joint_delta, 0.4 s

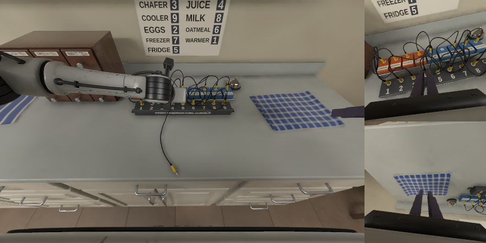R joints 91 108 -82 124 76 -62 29, 427 -504 153, 64 -10 -76, 16 99 0, 17. L joints 96 23 -106 105 44 -71 91, 590 43 78, 71 -6 -70, -8 -100 0, 8. Torso joints 398. Base. Head 0 50. Camera 147 0 448, 64 0 -77, 0 -100 0

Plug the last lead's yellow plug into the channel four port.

R501499501499500499499500 L498500500497500502498492 B500500500
